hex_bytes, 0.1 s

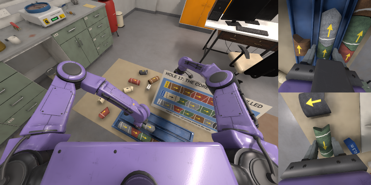R 332 669 526, 0 100 0, -60 0 -80, 45. L 8 662 153, 0 100 0, -45 0 -89, 58. Base. Head 0 59. Camera 696, 0 86 52, 100 0 0

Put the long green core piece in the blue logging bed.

800800767800800800A46800801796800800800618800800800800800
